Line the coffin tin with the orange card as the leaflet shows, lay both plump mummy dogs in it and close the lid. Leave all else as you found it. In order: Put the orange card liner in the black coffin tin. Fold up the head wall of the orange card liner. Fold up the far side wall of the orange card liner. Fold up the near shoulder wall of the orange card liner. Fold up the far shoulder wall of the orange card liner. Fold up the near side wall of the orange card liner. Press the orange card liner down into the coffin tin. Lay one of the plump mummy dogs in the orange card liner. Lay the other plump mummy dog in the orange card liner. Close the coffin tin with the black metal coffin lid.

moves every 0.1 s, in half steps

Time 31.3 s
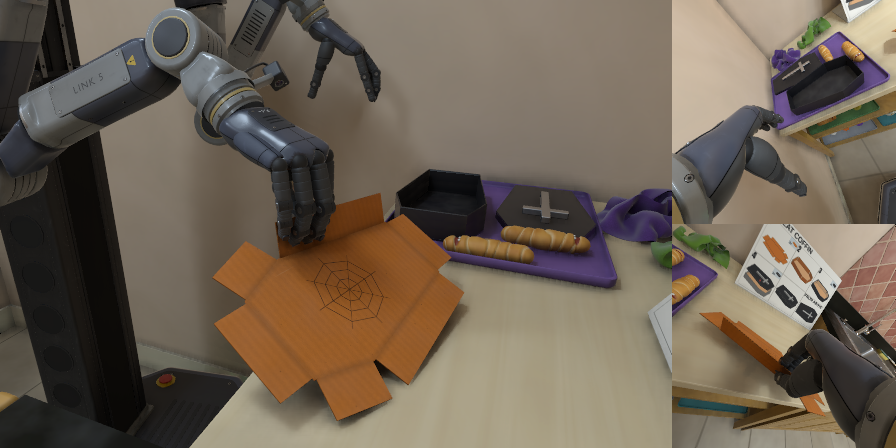C522 R492548371519597487579477444000t516539623i520551625m504550623r488546620l473549609e392540395 L502527488500600500402500518096t515512623i521394624m504394625r487393622l472396602e441542498

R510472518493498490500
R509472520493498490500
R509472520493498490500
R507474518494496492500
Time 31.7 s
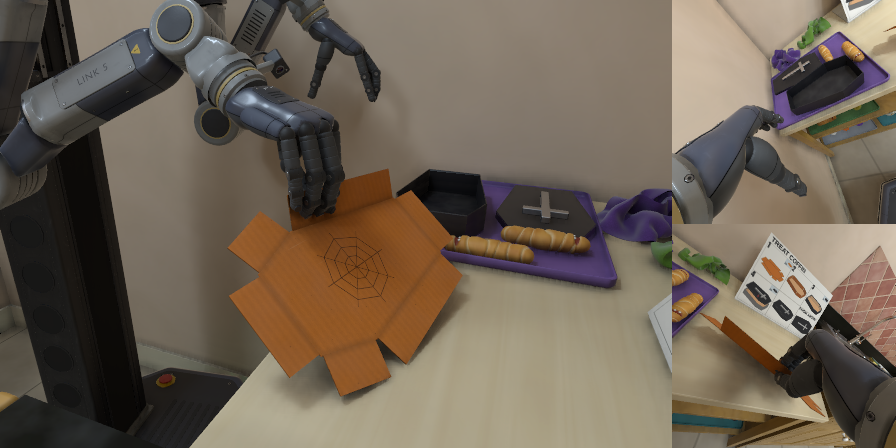C522 R495542375526595482578468447000t516539623i520551625m504550623r488546620l473549609e393541394 L502527488500600500402500518096t515512623i521394624m504394625r487393622l472396602e440542498

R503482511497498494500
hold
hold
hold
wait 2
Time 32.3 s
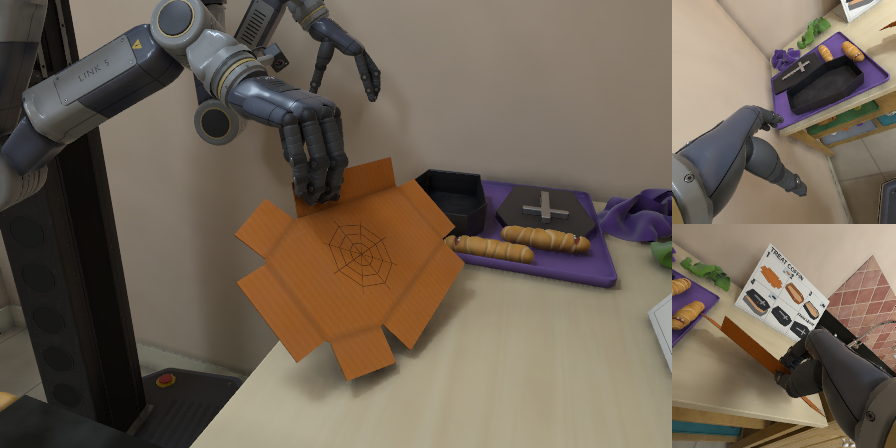C522 R496540376528594481578466448000t516539623i520551625m504550623r488546620l473549609e393541394 L502527488500600500402500518096t515512623i521394624m504394625r487393622l472396602e440542498

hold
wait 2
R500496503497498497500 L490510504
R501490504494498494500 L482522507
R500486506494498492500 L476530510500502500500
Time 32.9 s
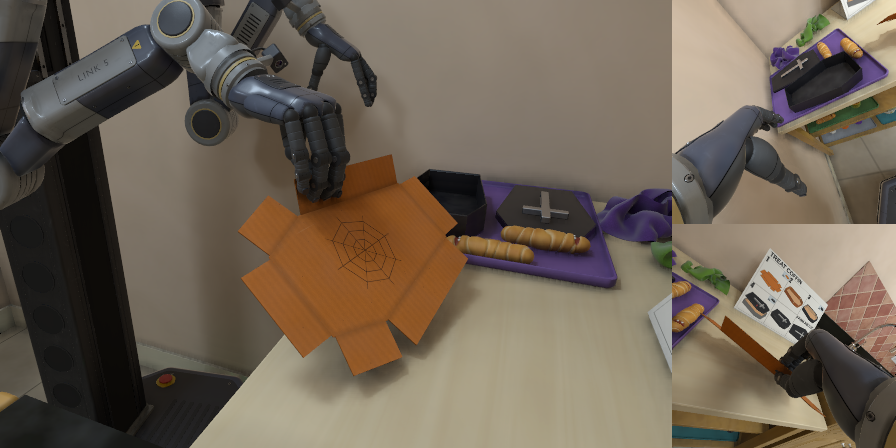C522 R497538377531593478578462450000t516539623i520551625m504550623r488546620l473549609e393541394 L500530489500600500402500519096t515512623i521394624m504394625r487393622l472396602e435543499

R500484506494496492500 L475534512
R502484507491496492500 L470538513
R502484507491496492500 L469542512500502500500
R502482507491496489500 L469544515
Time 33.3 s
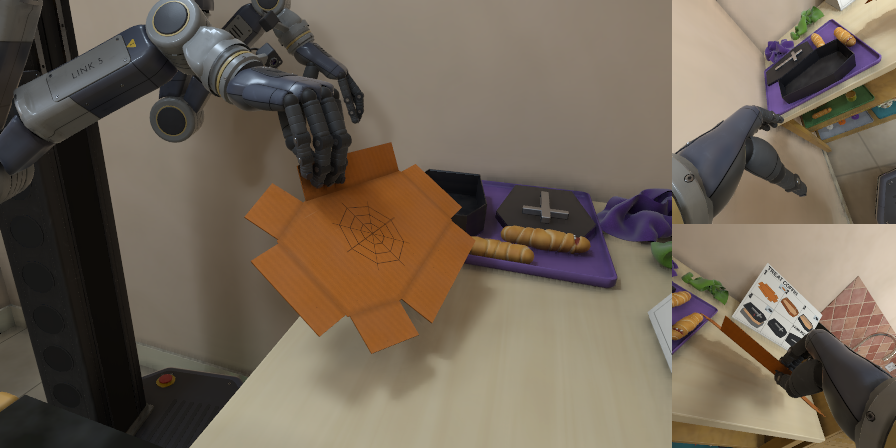C522 R497535378537589474576455454000t516539623i520551625m504550623r488546620l473549609e390540393 L494539492499600500402499520096t515512623i521394624m504394625r487393622l472396602e417542502

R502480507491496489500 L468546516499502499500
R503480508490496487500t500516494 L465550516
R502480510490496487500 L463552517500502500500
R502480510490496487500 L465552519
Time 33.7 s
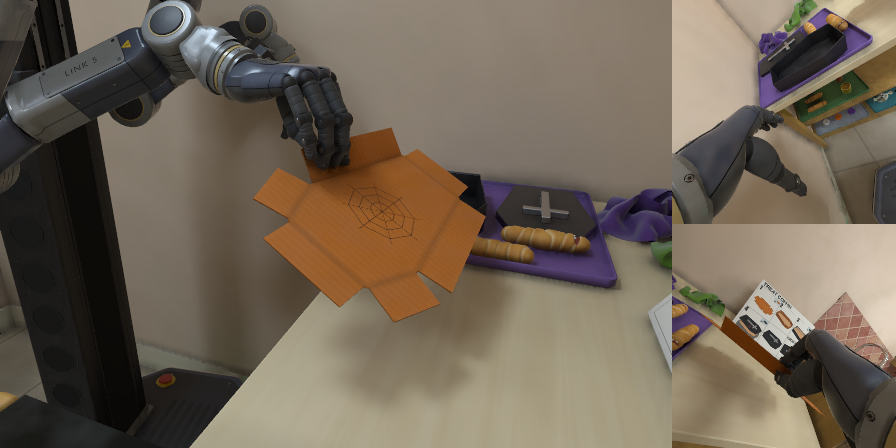C522 R498530380546583469573445460000t516539623i520551625m504550623r488546620l473549609e387539391 L486550496499600500402500522096t515512623i521394624m504394625r487393622l472396602e395534503

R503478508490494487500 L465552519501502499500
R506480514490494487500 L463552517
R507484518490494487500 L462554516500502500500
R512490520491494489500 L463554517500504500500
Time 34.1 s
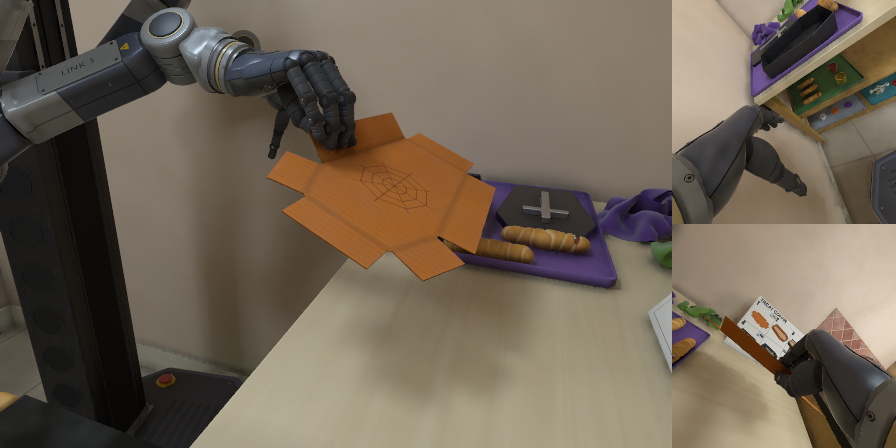C522 R500526383555576465569435468000t516539623i520551625m504550623r488546620l473549609e385538389 L479562499500600500403500523096t515512623i521394624m504394625r487393622l472396602e379523503

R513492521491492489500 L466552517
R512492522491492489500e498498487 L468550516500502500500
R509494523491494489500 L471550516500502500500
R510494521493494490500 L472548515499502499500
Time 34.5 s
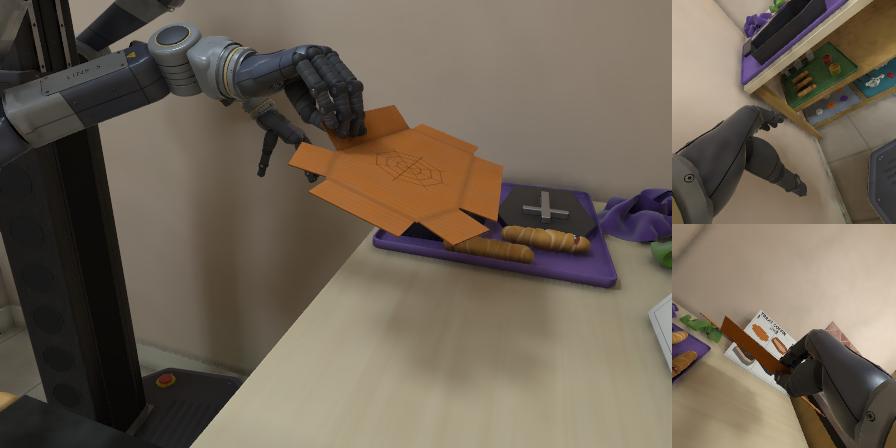C522 R503524387563569464565428476000t516539623i520551625m504550623r488546620l473549609e385538387 L472573503500600500403500525096t515512623i521394624m504394625r487393622l472396602e372514505

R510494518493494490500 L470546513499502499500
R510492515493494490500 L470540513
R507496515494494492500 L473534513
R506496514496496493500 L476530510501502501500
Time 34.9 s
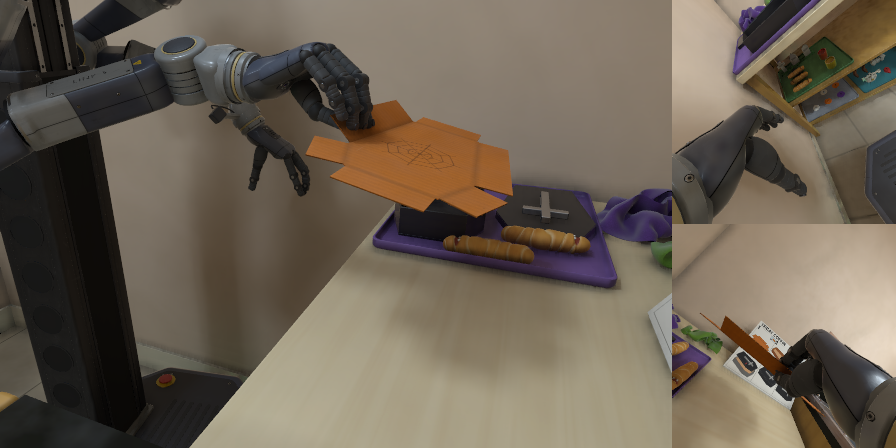C522 R506523391569563463561423482000t516539623i520551625m504550623r488546620l473549609e385538387 L466582506500600499403500526096t515512623i521394624m504394625r487393622l472396602e368509508

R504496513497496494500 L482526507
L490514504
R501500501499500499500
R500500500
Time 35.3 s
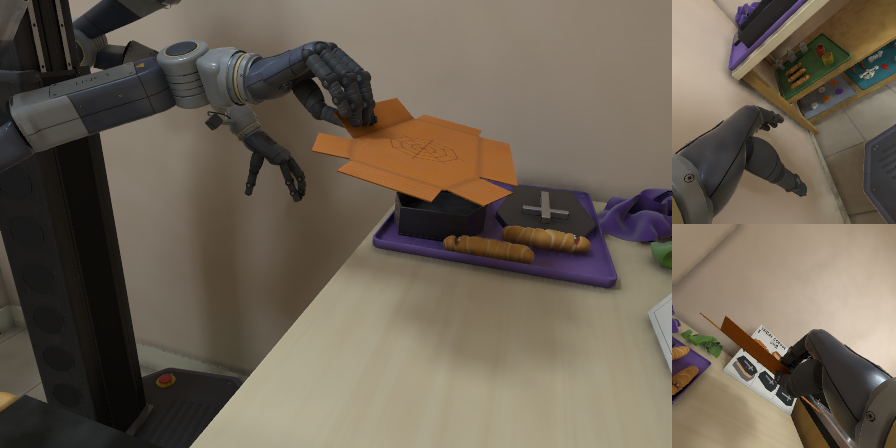C522 R506523392570561463560421484000t516539623i520551625m504550623r488546620l473549609e385538387 L464584507500600500404500527096t515512623i521394624m504394625r487393622l472396602e368508510

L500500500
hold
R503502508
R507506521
